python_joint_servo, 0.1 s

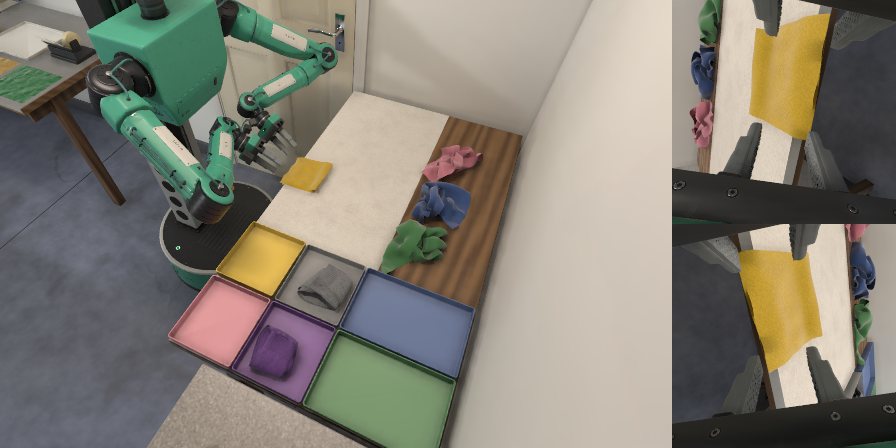R joints 66 17 -118 133 -3 -107 25, 402 -16 48, 83 12 -54, 55 0 84, 45. L joints 56 34 -111 139 -14 -100 14, 403 85 48, 83 -12 -55, -55 -1 -83, 45. Torso joints 608. Base. Camera 1021 -842 1013, -26 56 -79, 91 42 0
right.servo_j([1.150, 0.304, -2.060, 2.323, -0.061, -1.870, 0.439])
right.gripper.move(0.045)
left.servo_j([0.974, 0.591, -1.929, 2.426, -0.249, -1.750, 0.237])
left.gripper.move(0.045)
torso.move(0.608)
base.move(0.000, 0.000, 0.000)

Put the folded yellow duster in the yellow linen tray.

right.servo_j([1.099, 0.276, -2.152, 2.269, -0.230, -1.919, 0.461])
right.gripper.move(0.048)
left.servo_j([0.927, 0.573, -2.027, 2.364, -0.455, -1.774, 0.270])
left.gripper.move(0.049)
torso.move(0.605)
base.move(0.000, 0.000, 0.001)
